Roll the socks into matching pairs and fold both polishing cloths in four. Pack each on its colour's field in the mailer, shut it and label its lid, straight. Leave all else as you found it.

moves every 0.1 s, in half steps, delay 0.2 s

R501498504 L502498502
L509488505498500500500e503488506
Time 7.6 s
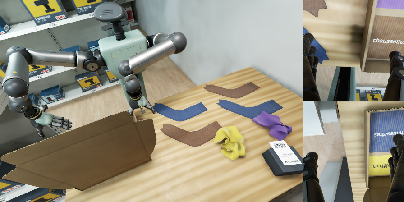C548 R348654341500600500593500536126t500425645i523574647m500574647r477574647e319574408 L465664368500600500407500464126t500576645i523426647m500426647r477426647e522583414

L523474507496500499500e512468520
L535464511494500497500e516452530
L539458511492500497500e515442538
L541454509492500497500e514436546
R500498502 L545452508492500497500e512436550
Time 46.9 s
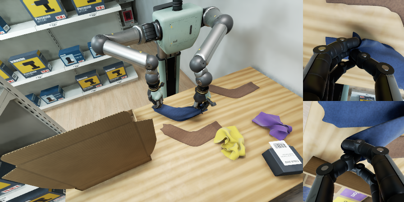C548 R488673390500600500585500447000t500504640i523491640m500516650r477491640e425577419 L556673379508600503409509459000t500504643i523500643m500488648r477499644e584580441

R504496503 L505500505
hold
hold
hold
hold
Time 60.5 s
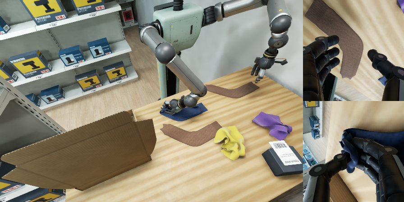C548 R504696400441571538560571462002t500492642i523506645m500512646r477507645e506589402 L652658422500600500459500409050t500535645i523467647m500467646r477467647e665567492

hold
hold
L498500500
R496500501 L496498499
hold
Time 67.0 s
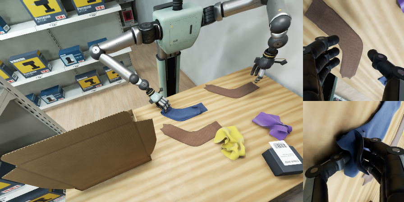C548 R502698401559572463560430461012t500487642i523516645m500516646r477516646e401601449 L651658421500600500459500409050t500535645i523467647m500467646r477467647e664567491

Rt500504499i500497499m500496499
Rt500505499i500497499m500495499r500497499
hold
Ri500498500
Ri500498500m500495499r500498500
R502498502t500505499
Ri500498500r500497500
R502498502t500506498m500494498
Ri500498500r500497499
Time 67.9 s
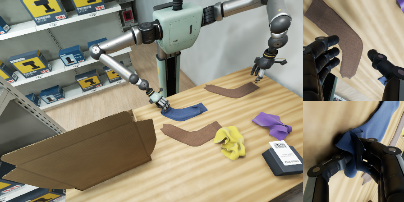C548 R502698401559571462560430462007t500489643i523510645m500514646r477511646e401601450 L651658421500600500459500409050t500535645i523467647m500467646r477467647e664567491

Ri500497499m500493498r500497499
hold
R502498502503500504500
R502494500507500511500t500506497
R504490499510500515500
R506490499512500520500
R506490499513500522500
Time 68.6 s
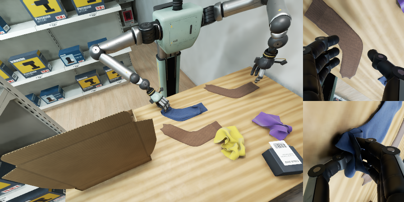C548 R502697401556575464563434459007t500489643i523509645m500514646r477510645e401601449 L651658421500600500459500409050t500535645i523467647m500467646r477467647e664567491

R504490499515500522500e531500452
R506490497515500524500i500499500
R506490499517500526500
R509488495516500528500
R509488495518500529500
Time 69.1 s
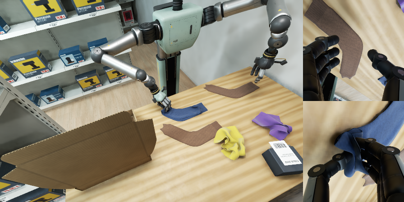C548 R504695400537590477576457451007t500489643i523509645m500514646r477510645e410600433 L651658421500600500459500409050t500535645i523467647m500467646r477467647e664567491

R511488493518500529500
R511490493518500531500
R513490494518500531500
R513490496518500531500
R515490494520500531500e601476441
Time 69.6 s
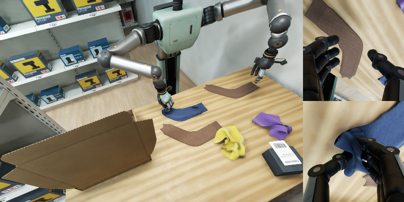C548 R506693398511599493583487446006t500489643i523509645m500513646r477510645e430596414 L651658421500600500459500409050t500535645i523467647m500467646r477467647e664567491

R515492494520500531500e608468448
R515494494518500531500t500506498e613462456
R513498494516498530500e618464465
R513500492516496530500e618472473
R515500494516494528500e615480483
